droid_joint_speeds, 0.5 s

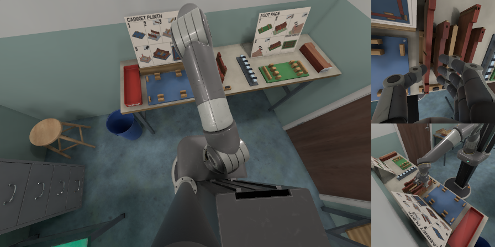R joints -25 50 -32 75 -7 64 60, 748 -1 148, 10 -25 -96, 17 -95 27, 24, tips 0 -26 175, 30 21 178, 0 21 178, -30 21 178. Torso joints 780. Base. Camera -3 154 803, 37 -2 -93, -6 -100 0

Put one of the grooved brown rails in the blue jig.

[0.05, 0.26, 0.01, -0.33, -0.05, 0.21, 0.04, 0.84, 0.000, 0.004, 0.001, 0.000, 0.000, 0.000, 0.000, 0.000, 0.000, 0.000, 0.000, 0.000, 0.000, 0.000, 0.000, 0.000]
